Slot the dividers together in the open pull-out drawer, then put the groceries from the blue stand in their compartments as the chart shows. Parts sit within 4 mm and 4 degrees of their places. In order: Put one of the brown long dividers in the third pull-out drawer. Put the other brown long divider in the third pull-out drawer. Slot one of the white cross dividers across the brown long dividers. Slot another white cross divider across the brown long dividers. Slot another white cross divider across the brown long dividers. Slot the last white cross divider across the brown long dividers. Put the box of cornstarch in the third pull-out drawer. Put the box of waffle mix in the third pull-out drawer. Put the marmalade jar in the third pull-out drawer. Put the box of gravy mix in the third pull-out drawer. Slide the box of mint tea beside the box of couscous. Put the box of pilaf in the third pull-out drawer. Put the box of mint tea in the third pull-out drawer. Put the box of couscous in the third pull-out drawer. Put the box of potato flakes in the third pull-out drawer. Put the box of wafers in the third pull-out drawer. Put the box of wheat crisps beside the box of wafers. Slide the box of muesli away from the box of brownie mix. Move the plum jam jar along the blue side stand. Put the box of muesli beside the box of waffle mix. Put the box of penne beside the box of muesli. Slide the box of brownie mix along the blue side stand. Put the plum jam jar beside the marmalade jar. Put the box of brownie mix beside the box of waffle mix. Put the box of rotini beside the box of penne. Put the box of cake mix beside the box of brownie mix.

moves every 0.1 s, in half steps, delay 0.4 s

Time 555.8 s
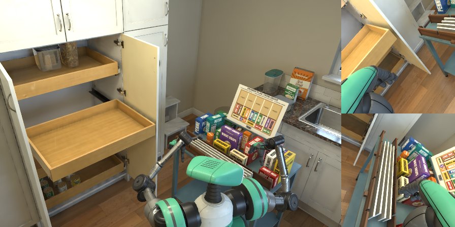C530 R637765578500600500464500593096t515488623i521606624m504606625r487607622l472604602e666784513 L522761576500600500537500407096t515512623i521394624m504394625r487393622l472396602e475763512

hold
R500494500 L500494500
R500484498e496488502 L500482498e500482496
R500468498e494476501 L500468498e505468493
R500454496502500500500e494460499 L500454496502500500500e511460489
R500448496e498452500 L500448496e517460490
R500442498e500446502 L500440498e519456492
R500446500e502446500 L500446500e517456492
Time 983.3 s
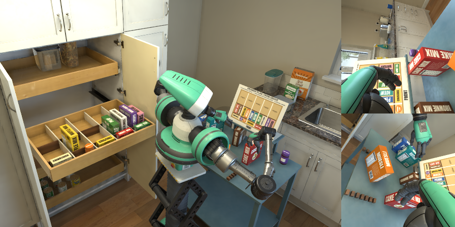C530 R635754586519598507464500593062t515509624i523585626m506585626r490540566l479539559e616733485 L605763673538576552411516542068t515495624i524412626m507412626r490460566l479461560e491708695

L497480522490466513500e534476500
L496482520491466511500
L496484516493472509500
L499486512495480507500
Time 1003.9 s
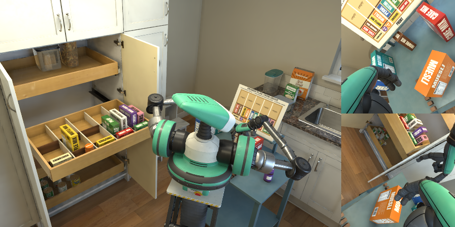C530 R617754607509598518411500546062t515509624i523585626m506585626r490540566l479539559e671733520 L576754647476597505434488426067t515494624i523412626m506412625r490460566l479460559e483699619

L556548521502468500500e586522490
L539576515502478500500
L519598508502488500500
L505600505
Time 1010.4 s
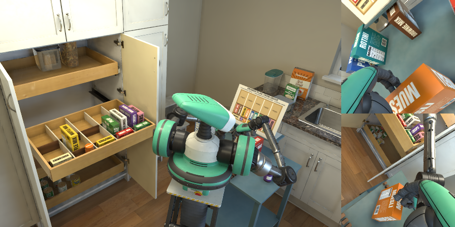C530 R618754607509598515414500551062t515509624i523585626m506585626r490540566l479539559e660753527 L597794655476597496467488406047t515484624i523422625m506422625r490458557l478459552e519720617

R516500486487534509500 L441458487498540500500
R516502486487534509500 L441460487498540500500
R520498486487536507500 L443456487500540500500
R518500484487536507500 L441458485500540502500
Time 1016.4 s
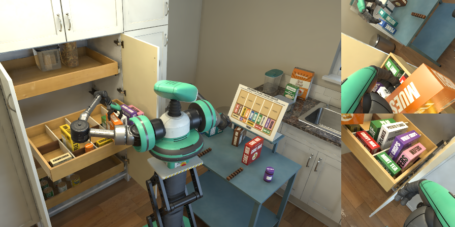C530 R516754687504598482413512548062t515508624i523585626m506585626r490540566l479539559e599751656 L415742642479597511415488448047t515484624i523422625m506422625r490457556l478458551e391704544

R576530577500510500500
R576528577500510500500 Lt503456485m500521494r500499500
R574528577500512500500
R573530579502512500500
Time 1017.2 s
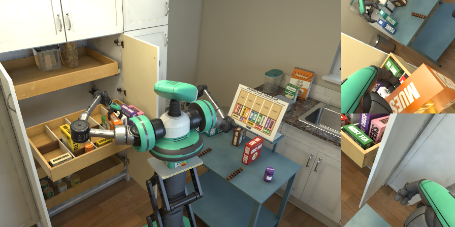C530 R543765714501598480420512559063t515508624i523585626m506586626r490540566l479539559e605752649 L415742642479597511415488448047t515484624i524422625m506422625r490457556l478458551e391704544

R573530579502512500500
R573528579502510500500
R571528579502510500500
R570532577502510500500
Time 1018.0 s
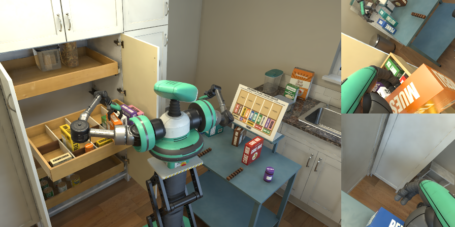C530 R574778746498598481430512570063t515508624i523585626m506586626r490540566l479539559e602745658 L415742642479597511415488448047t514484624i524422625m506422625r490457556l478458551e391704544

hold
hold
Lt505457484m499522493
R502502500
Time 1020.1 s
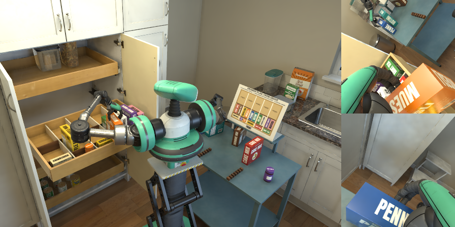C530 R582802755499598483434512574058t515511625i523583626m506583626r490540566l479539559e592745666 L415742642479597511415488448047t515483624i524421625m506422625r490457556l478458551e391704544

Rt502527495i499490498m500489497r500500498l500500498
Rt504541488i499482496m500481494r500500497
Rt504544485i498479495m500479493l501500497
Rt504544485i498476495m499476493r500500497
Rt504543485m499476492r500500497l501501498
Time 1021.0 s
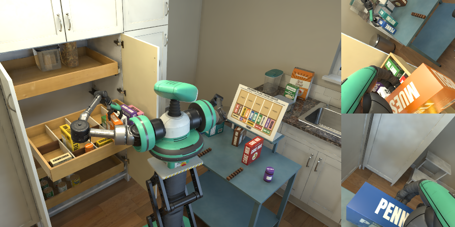C530 R582803755498598483434512574047t515516624i523578625m507578625r490540563l479540556e592746665 L415742642479597511415488448047t515483624i524421625m506422625r490457556l478458551e391704544

hold
Rr500501498l500501498
R500496500 L500496500500498500500
R500478498 L500496500500492500500
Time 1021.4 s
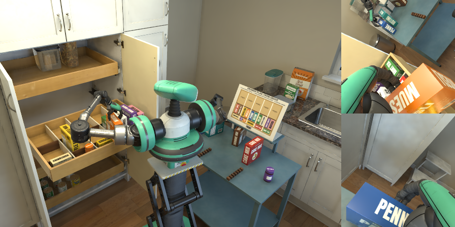C530 R582802755498598483434512574047t515516625i524578625m507578625r490540559l478540553e592746665 L415742642479597511415488448047t515483624i524421625m506422625r490457556l478458551e391704544

R500454498r500502499 L502496500500482500500
R495424493500498500500 L502496498500474498500
R482408484500494500500 L502496496500468498500
R458418463500486498500 L500496496500466498500
R434436446500480500500 L500496498500464500500
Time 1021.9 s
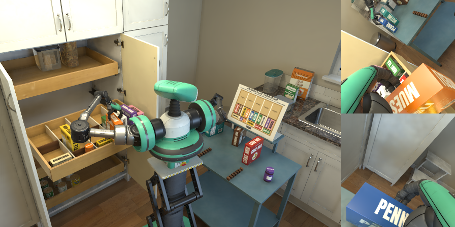C530 R582799755499598482434512574047t515516625i524578626m507578625r490542556l478541551e593745665 L415742642479597510419488443047t515483624i524421625m506422625r490457556l478458551e391704544

R421452436500476500500 L500496500500466500500
R419452436500474500500 L502496500500468498500
R419452436498474500500 L500496500500474498500
R419450436498474502500 L500496498500480500500
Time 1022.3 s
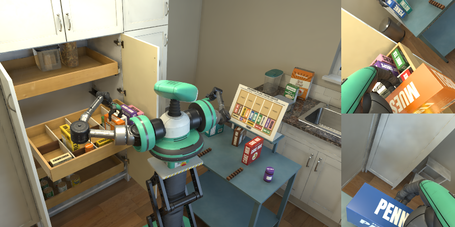C530 R574784749501598483428512568047t515516625i524578626m507578625r490543556l478541551e599745661 L415742642478597505434489426047t515483624i524421625m506422625r490457556l478458551e391704542

R417452436498474502500
R417452436500476502500
R417450436500476502500
R419452436498474500500
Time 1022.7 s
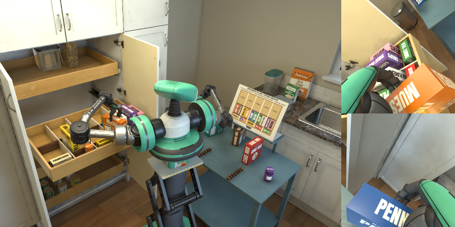C530 R559776738504598483418513556047t515516625i524578626m507578625r490543556l478541551e601747658 L415742642478598500448489415047t515483624i524421625m506422625r490457556l478458551e391704541

R419452436498474500500
R417452436500474502500
R417452438500474502500
R417452438500474502500
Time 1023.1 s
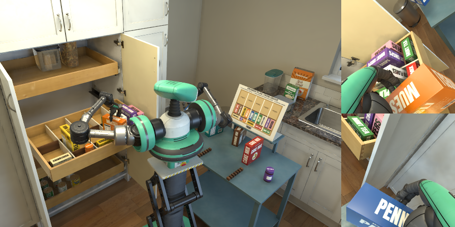C530 R542767725506598484410513541047t515516625i524578626m507578625r490543556l478541551e600748658 L415742642478598500451489414047t515483624i524421625m506422625r490457556l478458551e391704541

R417450436500476502500e468482532
R419450436500476500500e468476532
R421452438498476500500e466470534
R424454441498476502500e454478533
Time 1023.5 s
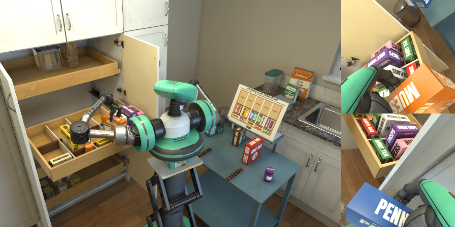C530 R525758713509598485404513523047t515516625i524578626m507578625r490543556l478541551e594748663 L415742642478598500451489414047t515483624i524421625m506422625r490457556l478458551e391704541

R437464450500482502500e455488525
R454472462500486502500e466490518
R476482481e485488510
R493490493
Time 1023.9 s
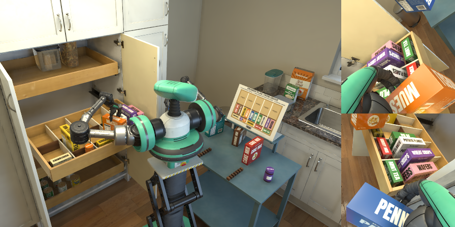C530 R508749700512598486401513506047t515516625i524578626m507578625r490543556l478541551e587743670 L415742642478598500451489414047t515483624i524421625m506422625r490457556l478458551e391703541

R502496498500500500500
hold
hold
R500496500
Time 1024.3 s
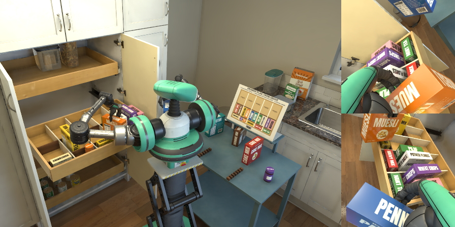C530 R500745694513598487401513498047t515516625i524578626m507578625r490543556l478541551e580741674 L415742642478598500451489414047t515483624i524421625m506422625r490457556l478458551e391703541

B500502498
B499509491
B497519482
B495529472
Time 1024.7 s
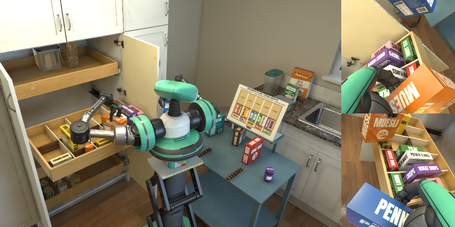C530 R500745694513598487401513497047t515516625i524578626m507578625r490543556l478541551e580740674 L415742642478598500451489414047t515483624i524421625m506422625r490457556l478458551e391703541

B494537464
B493544458
L496496496 B493548454
B493550451
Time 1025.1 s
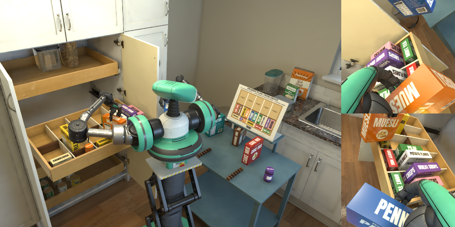C530 R501745692512598486401512501047t515516625i524578626m507578625r490543556l478541551e579740670 L414742643478597500448488416047t515483624i524421625m506422625r490457556l478458551e387703542

B493549452
B493546455
B494540460
B495534467
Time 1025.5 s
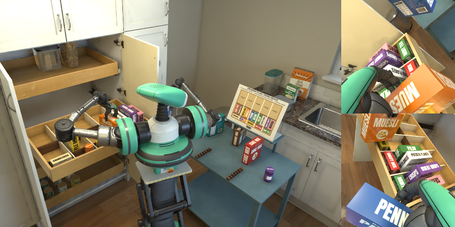C530 R500744680511598485402512513047t515516625i524578626m507578625r490543556l478541551e576740651 L407742641478598503438489422047t515483624i524421625m506422625r490457556l478458551e371703545

B496525476
B497514486
hold
hold
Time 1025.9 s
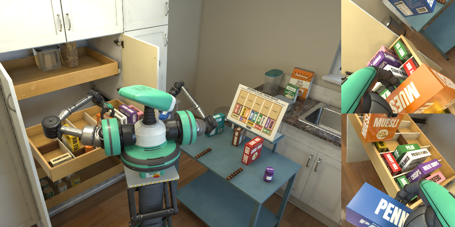C530 R498744669509598484404513525047t515516625i524578626m507578625r490543556l478541551e570740630 L401742643479598506429489431047t515483624i524421625m506422625r490457556l478458551e353703552

hold
hold
hold
hold
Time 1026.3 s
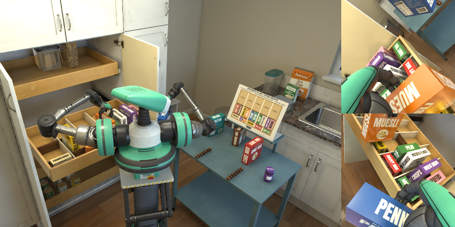C530 R497745666508598484405513528047t515516625i524578626m507578625r490543556l478541551e567740623 L400742643479598507426489433047t515483624i524421625m506422625r490457556l478458551e347703555

hold
hold
hold
L476496501
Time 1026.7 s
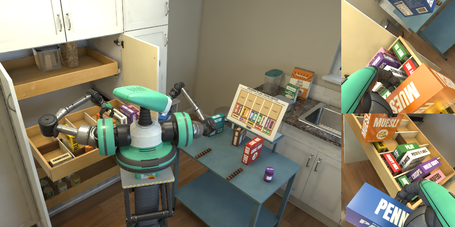C530 R498745667508598484405513528047t515516625i524578626m507578625r490543556l478541551e567740623 L400742643479598507426489433047t515483624i524421625m506422625r490457556l478458551e347703555

L445496504
L415498504
L403498507502502500500
L396496508
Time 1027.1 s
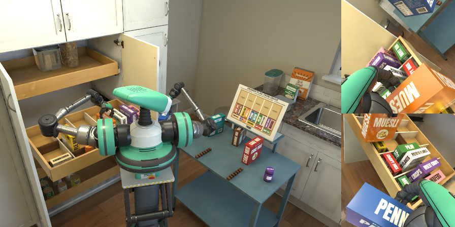C530 R498745667508598484405512528047t515516625i524578626m507578625r490543556l478541551e567740623 L401742643479598507426489433047t515483624i524421625m506422625r490457556l478458551e347703555

L398494508502502500500
L398496508
L398498508500502500500
L398500508
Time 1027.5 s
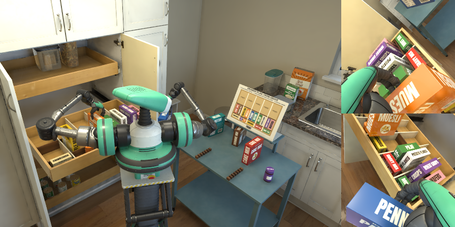C530 R497745667508598484405513528047t515516625i524578626m507578625r490543556l478541551e567740623 L383742645479598507426489434047t515483624i524421625m506422625r490457556l478458551e346706550

L409504507
L437518505502500502500
Rt505544484i498477494m499477493 L470528500
L492522499
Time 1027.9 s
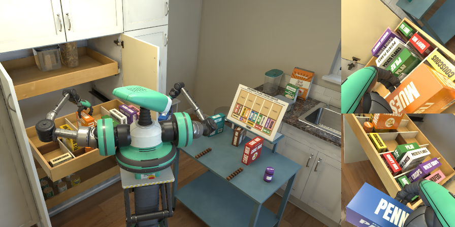C530 R498745667508598484405512528047t515516625i524578626m507578625r490543556l478541551e567740623 L362742648480598508425490435047t515483624i524421625m506422625r490457556l478458551e346707548

L500506498
hold
hold
hold
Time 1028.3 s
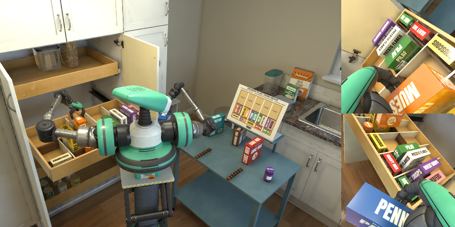C530 R497745667508598484405513528047t515516625i524578626m507578625r490543556l478541551e567740623 L351747649480598509425490435047t515483624i524421625m506422625r490457556l478458551e346708549

hold
hold
L502496496
hold
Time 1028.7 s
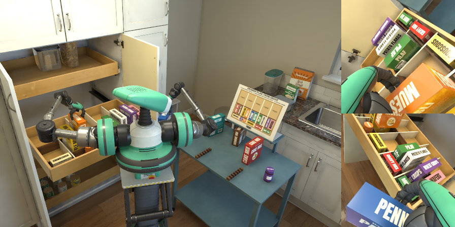C530 R498745667508598484405513528047t516516625i524578625m506578626r490543556l478541551e567740623 L351747649480598509425490435047t515483624i524421625m506422626r490457556l478458551e346708549

hold
hold
L498520498502502496500
L498548498507502493500
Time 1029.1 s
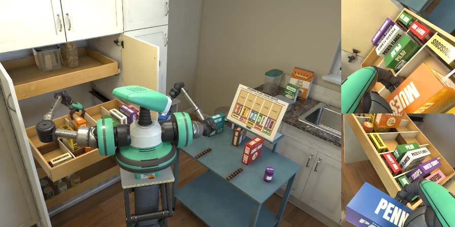C530 R498745667508598484405513528047t516516625i524578625m506578626r490543556l478541551e567740623 L351747649480597509425490435047t515483624i524421625m506422625r490457556l478458551e346708548

L498568498e497510488
L500570498e499508494
L500566498e500508498
L500560496e498506500
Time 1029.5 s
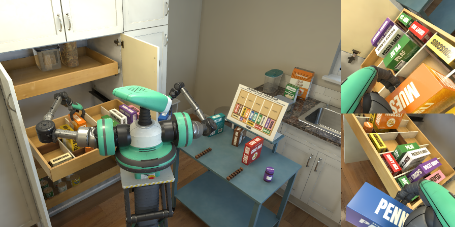C530 R498745667508598484405512528047t516516625i524578625m506578626r490543556l478541551e567740623 L351750649481598510424492435047t515483624i524421625m506422625r490457556l478458551e346709548

L502546498
L502532498
L500518498
L498504498
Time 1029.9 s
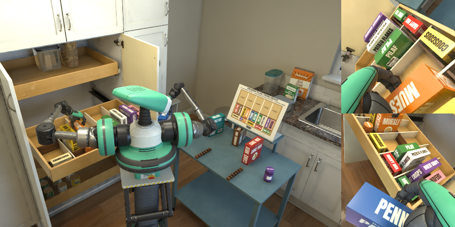C530 R498745667508598484405513528047t516516625i524578625m506578626r490543556l478541551e567740623 L350765649483598512424495435047t515483624i524421625m506422625r490457556l478458551e346711547

hold
hold
L500502498t502467491i499518497m500517495
Lt501488499i499506500m500506499
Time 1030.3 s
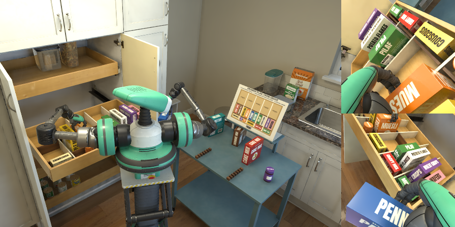C530 R498745667508598484405512528047t516516625i524578625m506578626r490543556l478541551e567740623 L351771649483598512424495435047t515483624i524421625m506422625r490457556l478458551e346712547

Lt500501500i500499500m500499500
Lt500501500i500499500
L498502498t500501500i500499500m500499500
Lt500501500i500499500m500499500
Lt500506500i500495500m500495500r500501501l500501501
Lt500508499i500493499m500493499r500500503l500500503
Li500493499m500494499r500501504l500501504
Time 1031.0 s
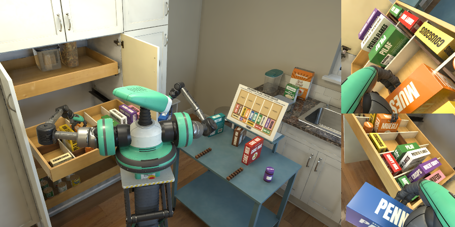C530 R498745667508598484405512528047t516516625i524578625m506578626r490543556l478541551e567740623 L351771649483598512424495435052t515486624i524419626m506419626r490457556l478458551e346712547

Lr500503505l501503504
Lt500501500i500501500m500502500r500502506l501502505
Lt500500501i500505501m500504501
Lt500499501i500506501m500504501r500500502
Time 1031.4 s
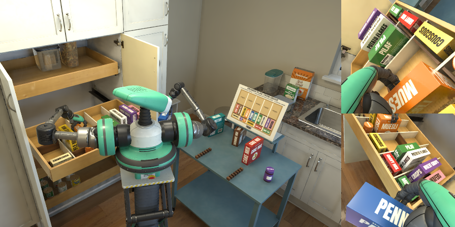C530 R498745667508598484405512528047t516516625i524578625m506578626r490543556l478541551e567740623 L351772649483598512424495435064t515491624i524413625m506413625r490457558l478458553e346712547

Lt500498501i500504500m500503500r500500502l501500502
hold
Lt501499500i500502500
hold
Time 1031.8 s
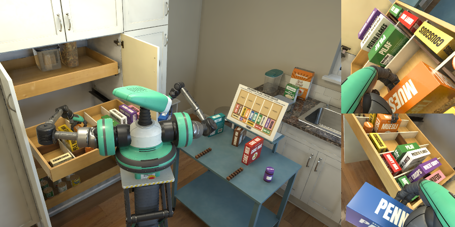C530 R498745667508598484405512528047t516516625i524578625m506578626r490543556l478541551e567740623 L351772649483598512424495435064t515493624i524413625m506414625r490460564l478461558e346712547

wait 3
Rt503543484
Lt500500499
R496492500 L498496498
R482478502500494500500 L498478498i500502499
R463462506500488500500e474470531 L498456498
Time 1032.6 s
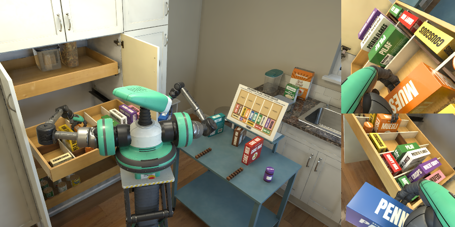C530 R498745667508598484405512528047t516516625i524578625m506578626r490543556l478541551e567740623 L351772649483598512424495435059t515490625i524416626m506416625r490460566l479461560e346712547

R445444510500482500500e465450544 L500432500
R434434512500478502500e452442549 L500416500
R430432512500478502500e444438548 L504406498t499501501i500499501
R434434510502480502500e443442540 L515408496t500501501
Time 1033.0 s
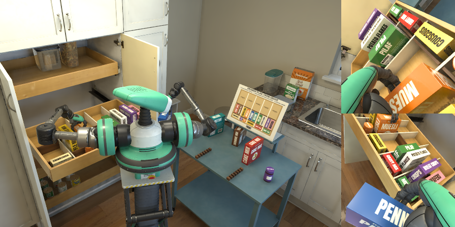C530 R497743667508598484405512527047t515516624i524578625m506578626r490543556l478541551e566740624 L351770649483598512424495435058t515489624i524417625m506416625r490460566l479461560e346712547

R449446508502484502500e448454530 L547438491500506498500
R463460506500488502500e461464520 L580472485500512498500
R481478504500492500500e483478508 L601498482500516498500
R494488499 L607508480502516498500
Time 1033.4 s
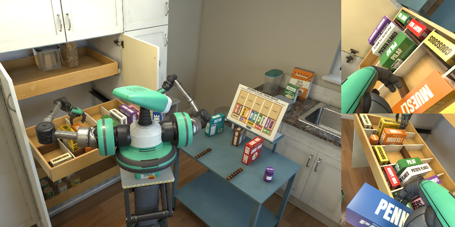C530 R484732670510598484402512513047t514516624i524578625m506578626r490543556l478541551e556729634 L351754649483598512424495435058t515490624i524418625m506416625r490460566l479461560e346709546

Rt505543484 L607516478502516496500
L605516480502514496500
L605516480500514496500
L605516480500516496500
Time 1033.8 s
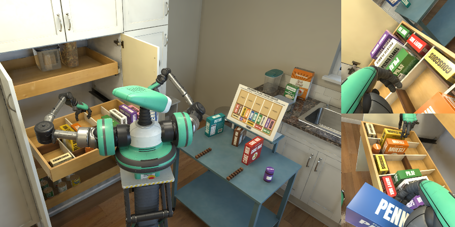C530 R476724672511598486401512504047t514516624i524578625m506578626r490543556l478541551e548721639 L364747646484598514420495440059t515490625i524417626m506416625r490460566l479461560e346708545

L603516480502516496500
L597514481502514496500
L579510483500512498500
L558506489500510498500
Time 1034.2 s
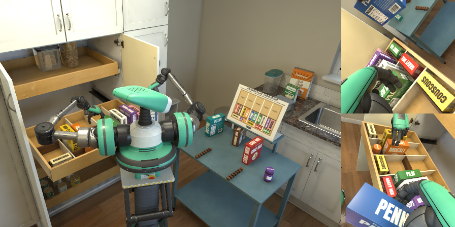C530 R476724671511598486401512504047t514516624i524578625m506578626r490543556l478541551e548721639 L386750642487598516414497449059t515490625i524417626m506416625r490460566l479461560e346709544

L531502494
hold
L500500498
Rt506543484
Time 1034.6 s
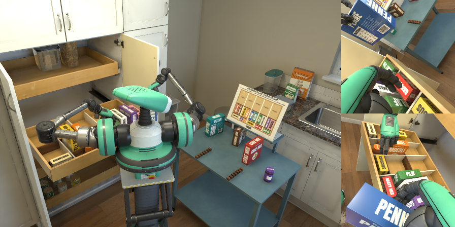C530 R476724672511598486401511504047t514516624i524578625m506578626r490543556l478541551e548721639 L406753638491598518409499458059t515490625i524417626m506416625r490460566l479461560e346709549

hold
hold
L500500500
hold
